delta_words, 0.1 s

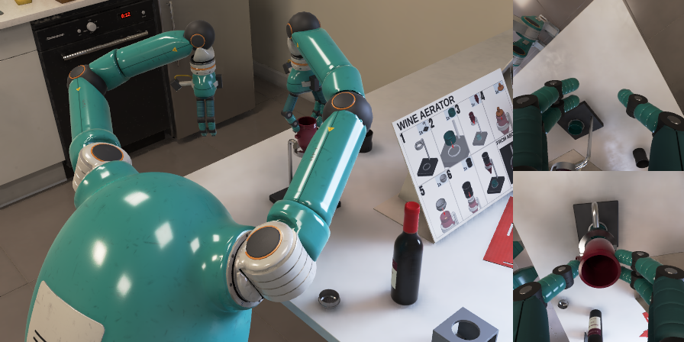R 75 735 1346, 1 100 1, 84 -1 54, 38, tips 0 -28 145, 12 27 146, -12 28 146. L -162 768 1422, 0 100 0, 3 0 100, 46, tips 0 32 145, 12 -31 147, -12 -31 147. Base. Camera 979, -3 54 84, 100 6 0

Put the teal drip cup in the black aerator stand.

R down 6 tipaway 0 close 15t500519494i500485496m500483495 L right 0 close 1t500500500i500500501m500500500 B500500500
